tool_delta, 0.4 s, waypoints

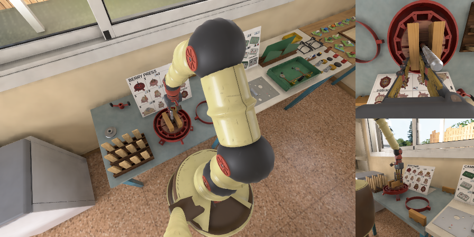R -24 799 475, 0 100 0, -89 0 -45, 25. Base. Camera 1706, 0 88 47, 100 0 0

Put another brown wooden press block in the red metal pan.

R501500501500500500510
